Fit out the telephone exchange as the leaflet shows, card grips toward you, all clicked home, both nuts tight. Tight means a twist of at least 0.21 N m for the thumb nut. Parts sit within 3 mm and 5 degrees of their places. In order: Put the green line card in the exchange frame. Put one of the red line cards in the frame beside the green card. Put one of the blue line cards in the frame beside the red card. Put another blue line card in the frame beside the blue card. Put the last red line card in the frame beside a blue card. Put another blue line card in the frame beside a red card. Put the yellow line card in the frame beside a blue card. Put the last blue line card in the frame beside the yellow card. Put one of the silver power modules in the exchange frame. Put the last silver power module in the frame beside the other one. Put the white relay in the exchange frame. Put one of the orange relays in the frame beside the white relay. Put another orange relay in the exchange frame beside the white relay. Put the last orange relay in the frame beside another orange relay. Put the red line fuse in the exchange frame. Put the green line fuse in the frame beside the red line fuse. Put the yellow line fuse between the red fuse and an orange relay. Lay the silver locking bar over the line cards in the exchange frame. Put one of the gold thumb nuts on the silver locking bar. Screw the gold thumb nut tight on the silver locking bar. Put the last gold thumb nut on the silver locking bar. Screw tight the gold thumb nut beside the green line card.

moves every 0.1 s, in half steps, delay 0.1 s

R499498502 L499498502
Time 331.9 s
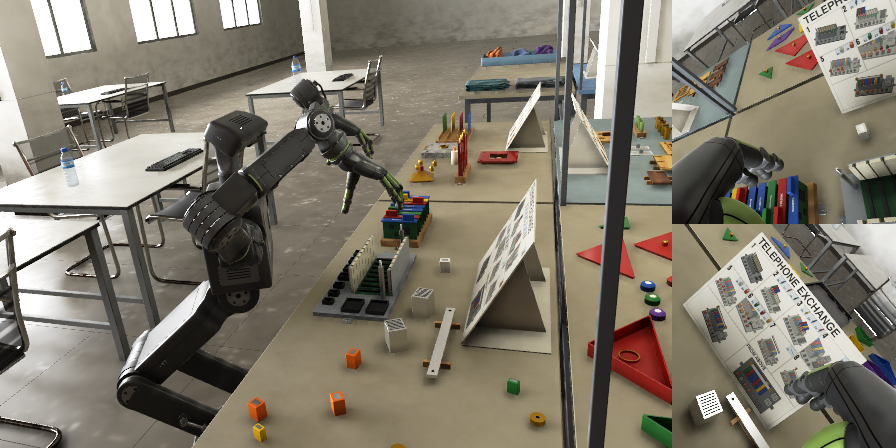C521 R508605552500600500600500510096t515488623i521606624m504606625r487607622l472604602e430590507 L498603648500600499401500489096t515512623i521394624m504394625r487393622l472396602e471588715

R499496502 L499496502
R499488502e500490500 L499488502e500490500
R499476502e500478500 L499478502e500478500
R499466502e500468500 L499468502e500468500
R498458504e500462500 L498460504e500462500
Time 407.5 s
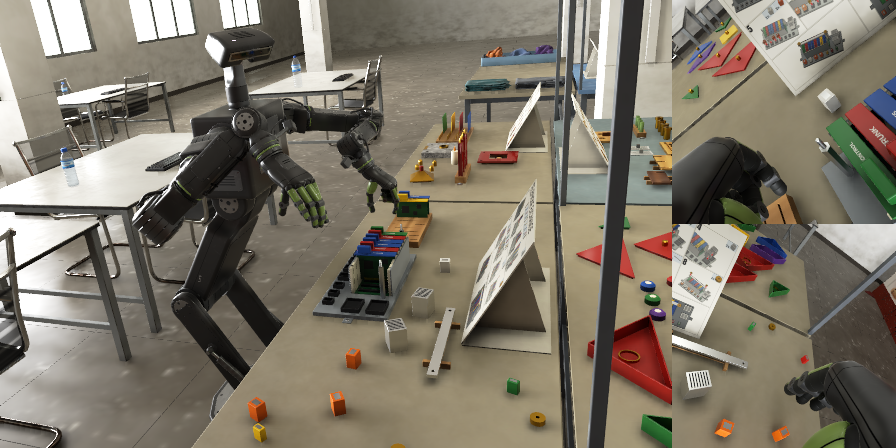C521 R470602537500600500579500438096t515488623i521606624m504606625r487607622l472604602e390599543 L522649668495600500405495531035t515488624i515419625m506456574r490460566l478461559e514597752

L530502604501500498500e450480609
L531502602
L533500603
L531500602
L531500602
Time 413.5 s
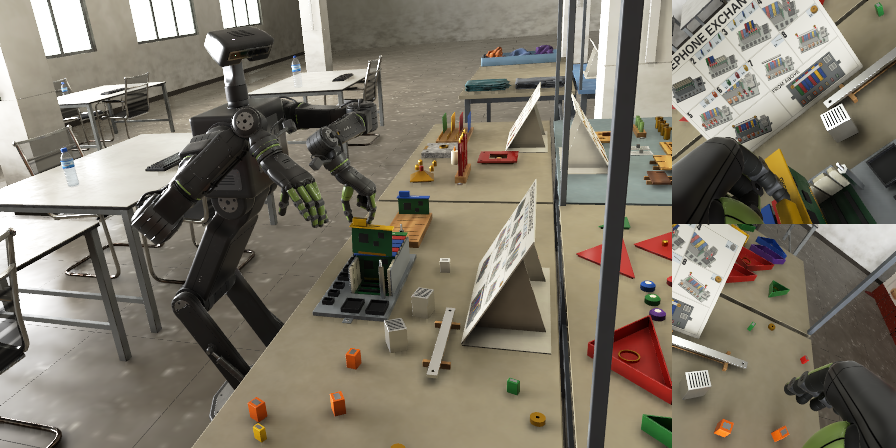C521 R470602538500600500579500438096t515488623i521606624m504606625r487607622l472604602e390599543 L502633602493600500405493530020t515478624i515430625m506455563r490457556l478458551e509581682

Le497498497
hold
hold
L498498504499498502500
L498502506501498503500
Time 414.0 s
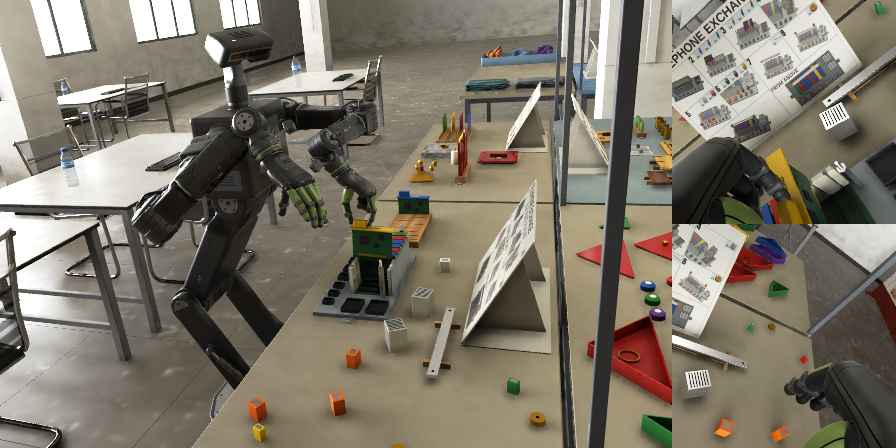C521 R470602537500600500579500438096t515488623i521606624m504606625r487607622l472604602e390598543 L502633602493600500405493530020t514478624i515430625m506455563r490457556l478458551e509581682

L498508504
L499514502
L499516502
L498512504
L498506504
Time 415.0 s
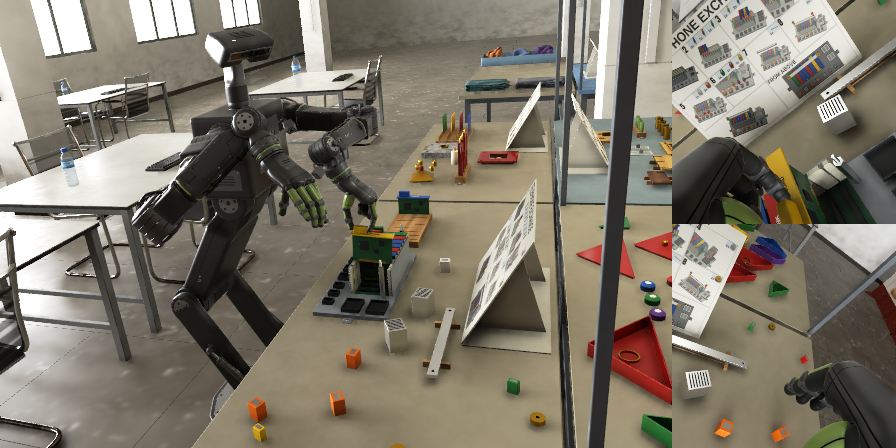C521 R470602537500600500579500438096t515488623i521606624m504606625r487607622l472604602e390598543 L501638602491600501405491529020t514478624i515430625m506455563r490457556l478458551e509584682

hold
L501498503
L506502502
L504508502
L499510502
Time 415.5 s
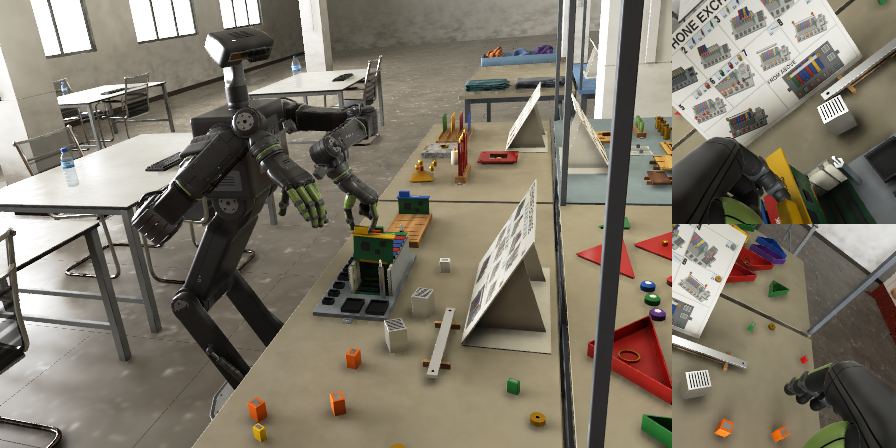C521 R470602537500600500579500438096t515488623i521606624m504606625r487607622l472604602e390598543 L502639602491600501405491529020t514478624i515430625m506455563r490457556l478458551e509584682

L497506503
hold
hold
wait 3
L500498504
hold
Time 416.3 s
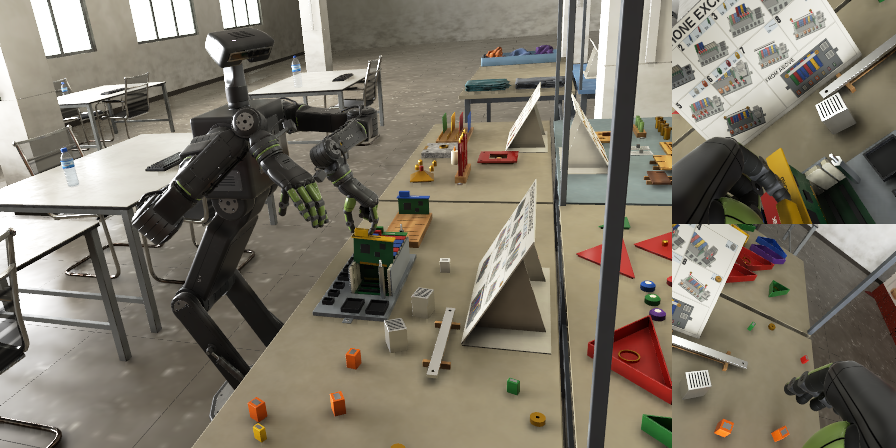C521 R470602537500600500579500438096t515488623i521606624m504606625r487607622l472604602e390598543 L502640602491600501405491529020t514478624i515430625m506455563r490457556l478458551e509585682

hold
hold
L497506503500500494500
L492518503499500491500t502488498e493518491
L491534505498500490500e493540495
L493546506499500493500e492556499
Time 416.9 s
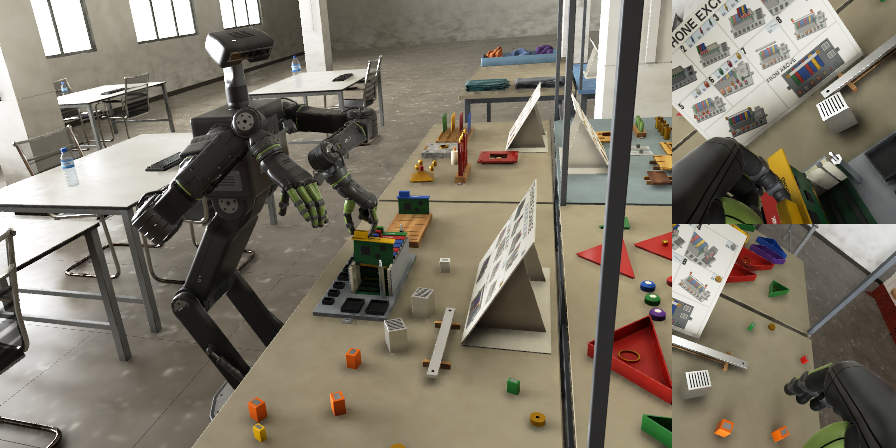C521 R470602537500600500579500438096t515488623i521606624m504606625r487607622l472604602e390598543 L502643603495600501404495529020t515478624i515430625m506455563r490457556l478458551e508589681

L497548503e489560500
L499546502499500497500e488558502
L501540503e488550502
L503536503500500500500e490538502
L503534503i501508499e491528501
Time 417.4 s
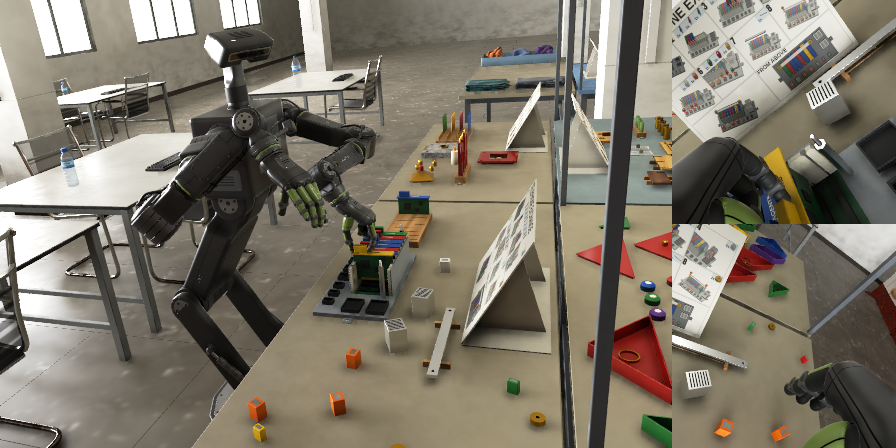C521 R470602538500600500579500438096t515488623i521606624m504606625r487607622l472604602e390598543 L501655603498600500404498530021t515480624i515432624m506455563r490457556l478458551e506602682

L503528503e491524501
Le494518500
L500514504
hold
hold
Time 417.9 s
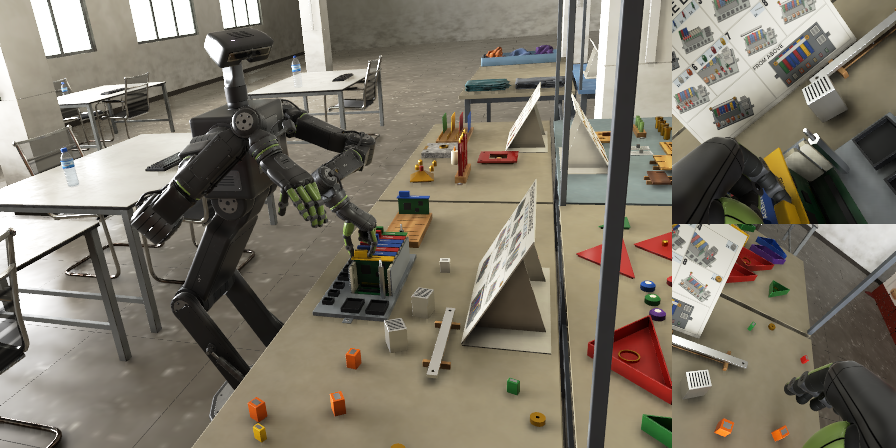C521 R470602538500600500579500438096t515488623i521606624m504606625r487607622l472604602e390598543 L501657603498600500404499529021t515481624i515433624m506455563r490457556l478458551e505605682

L500510504t501489498i501506499
L501504503t500496500i500502500
L503500503501500503500t500501500i500499500
L500494504501500503500t500503500i500497500
L500484504t500504500i500494500
L500472506t500507500i500489501m500501505r500502504l501502503
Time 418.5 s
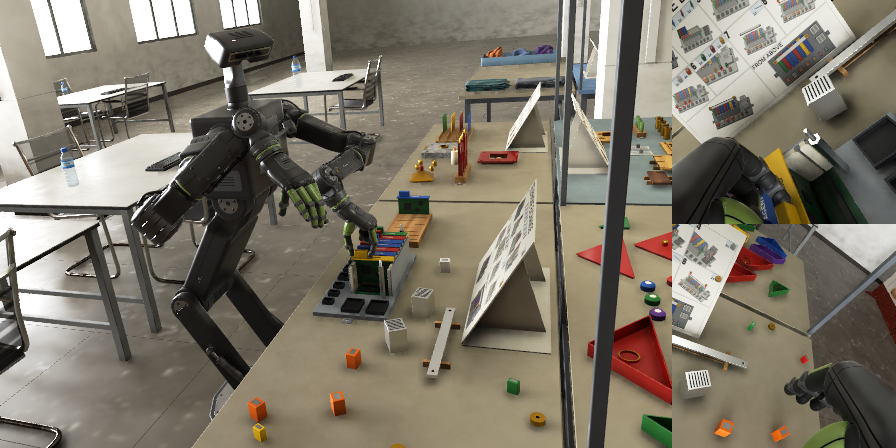C521 R470602537500600500579500438096t515488623i521606624m504606625r487607622l472604602e390598543 L501656603497600501404497529026t515484625i515431624m506455563r490457556l478458551e506605683

L504458521i500490501m500501506l500501503
L511452541t501502500m500500507r500502506l500502505
L520470571m500500506l500501503e534486558
L527492596t500498500i500499500m500500505r500500504l500500503e539494582
L531502606r500500502l501500502e536500595
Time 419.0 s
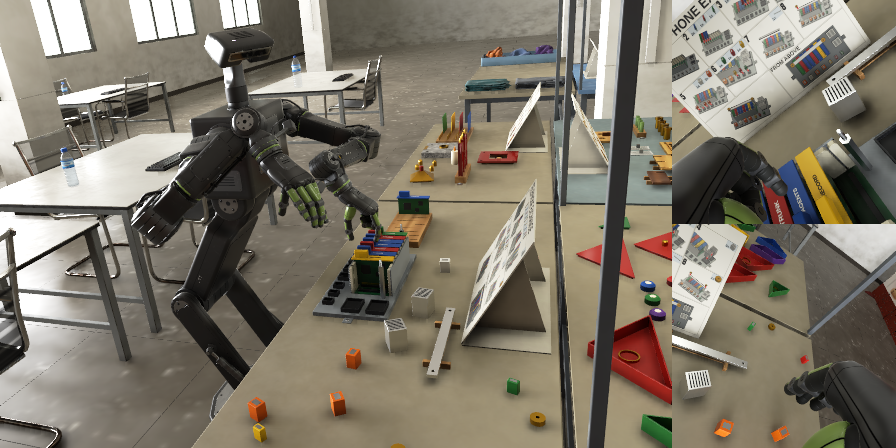C521 R470602537500600500579500438096t515488623i521606624m504606625r487607622l472604602e390598543 L506648617497600500404497529035t515488625i515420625m506456572r490459563l478460557e513601696

L533502607m500500502r500500502e529502601
L534500605r500500502l501500501e523498605
L532502605l500500501e515496608
L532500605e506494609
L532500605r500501501e497494614
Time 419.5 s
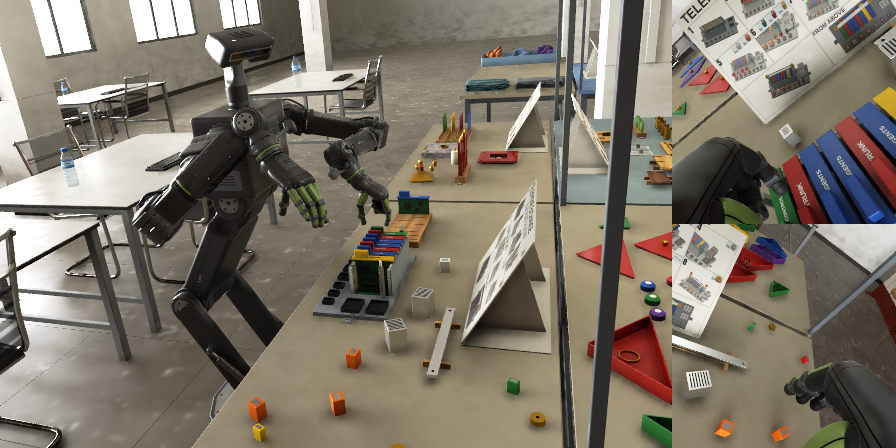C521 R470602537500600500579500438096t515488623i521606624m504606625r487607622l472604602e391599543 L514649643497600500405497530035t515488625i515419625m506456574r490459565l479460559e518601726

L534502605e488488615
L534500605e479484617
L532500605499502502500e467482619
L532502605e456480614
L532502605
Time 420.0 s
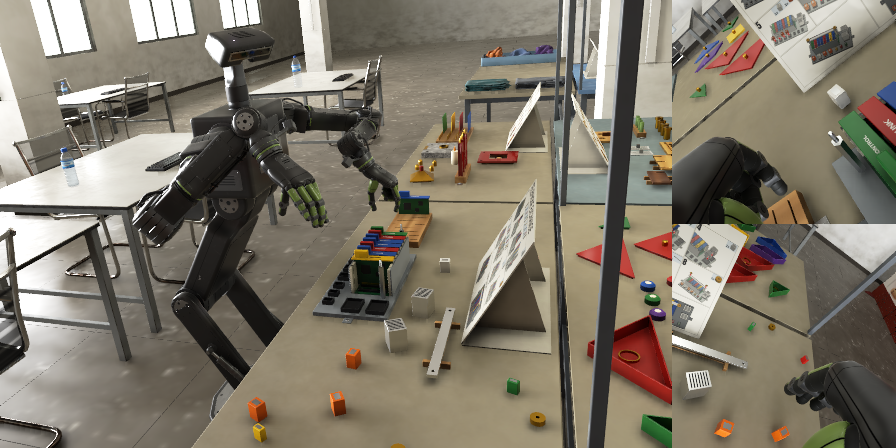C521 R470602537500600500579500438096t515488623i521606624m504606625r487607622l472604602e391599543 L523649671496600500405497530035t515488625i515419625m506456574r490460566l478461559e511596759

L533500603
L532500605
L532502605
L532504605
L534504605
